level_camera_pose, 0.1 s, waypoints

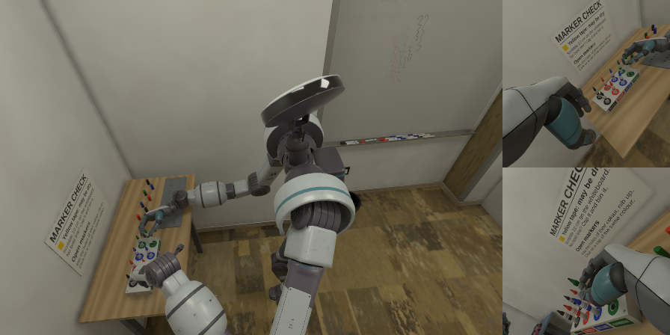R -562 1130 744, 1 0 -100, -100 0 -1, 10, tips 21 47 153, 34 77 154, 9 78 154. L -417 1011 439, 0 100 0, 96 0 -29, 40, tips 21 -28 153, 34 -88 154, 9 -88 154. Base. Camera 2056, -3 69 72, 100 5 0
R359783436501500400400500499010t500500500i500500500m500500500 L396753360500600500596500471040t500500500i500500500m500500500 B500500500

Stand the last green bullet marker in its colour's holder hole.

R359783436501501400400500499000t501509497i499495498m499495498 L396753360499600499596501472040i500501500m500501500 B499500500
